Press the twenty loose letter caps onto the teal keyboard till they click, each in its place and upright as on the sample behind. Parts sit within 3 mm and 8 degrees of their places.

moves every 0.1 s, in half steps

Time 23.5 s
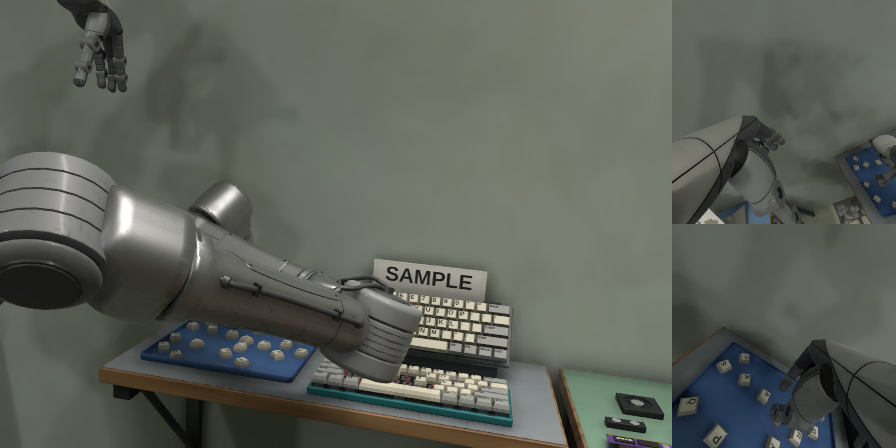C510 R462589515500600499532501595009t516532634i516569635m507547580r489543571e514561427 L406491501500600500494500400104t509510633i525388635m506387635r489387631e322466462

R483512508
hold
R499498499501500499500
hold
hold
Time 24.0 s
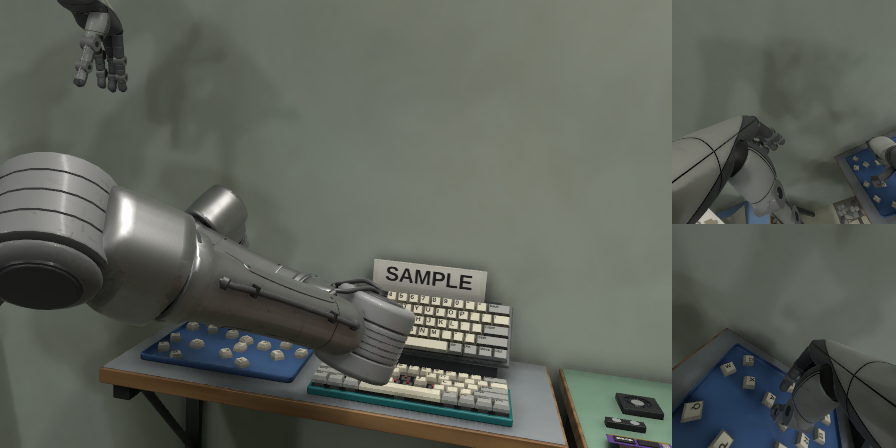C510 R461591515500600500531500595009t516532634i516569635m507547580r489543571e512563428 L406491501500600500494500400104t509510633i525388635m506387635r489387631e322466462

R494506500500502500500
R492514503
R492520503500502500500
R494518500
R496514499
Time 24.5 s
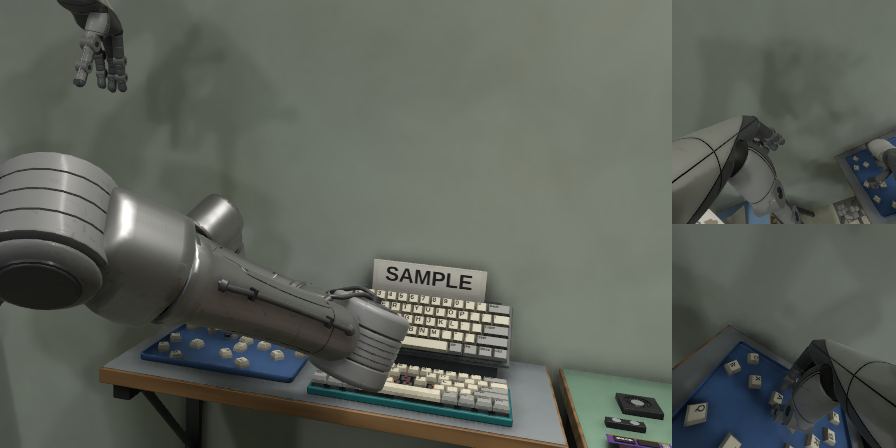C510 R459595516500600500533500594009t516532634i516569635m507547580r489543571e511565429 L406491501500600500494500400104t509510633i525388635m506387635r489387631e322466462

R499510499
R499504499
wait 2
Rt500503500i500497500
hold
Rt500503500i500496500
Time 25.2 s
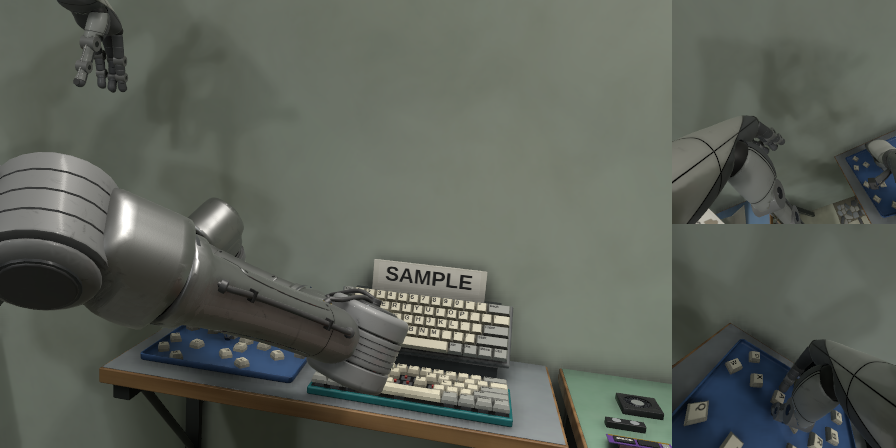C510 R459596516500600500533500594006t516534634i517567635m507547580r489543571e510566428 L406491501500600500494500400104t509510633i525388635m506387635r489387631e322466462

Rt499500500i500499500
Rt500501500i500498500m500500498r500500499
Rt500502500m500500497r500500498
Rr500500497
Rt500503499i500498499m500500498
R497492497
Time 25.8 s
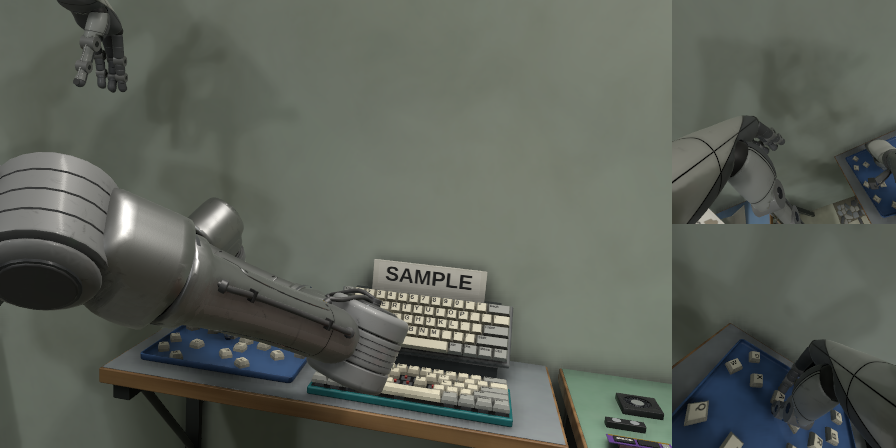C510 R459596516500600500533500594004t516536634i517565635m507547577r489543568e510566428 L406491501500600500494500400104t509510633i525388635m506387635r489387631e322466462

R497486497
R499476499t500502500i500498500
R499472499e503482508
R499478499m500500499
hold
